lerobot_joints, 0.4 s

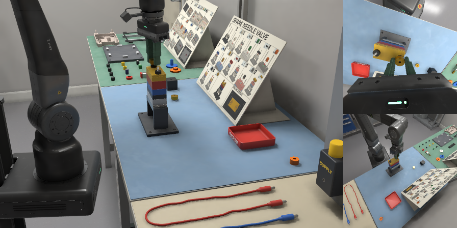R joints -35 2 93 0 85 3, 359 132 206, 0 0 -100, -53 85 0, 26. Torso joints 380. Base. Camera 363 -1150 598, 3 91 -41, 100 -4 -1
{"j1.pos": -35.4, "j2.pos": 2.0, "j3.pos": 93.1, "j4.pos": -0.2, "j5.pos": 84.7, "j6.pos": 3.4, "grip.pos": 24, "t1.pos": 380.0, "forward.pos": 0.0, "left.pos": 0.0, "turn_left.pos": 0.0}

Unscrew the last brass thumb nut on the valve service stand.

{"j1.pos": -35.3, "j2.pos": 1.9, "j3.pos": 93.1, "j4.pos": -0.1, "j5.pos": 84.8, "j6.pos": -11.2, "grip.pos": 19, "t1.pos": 380.1, "forward.pos": 0.0, "left.pos": 0.0, "turn_left.pos": 0.0}
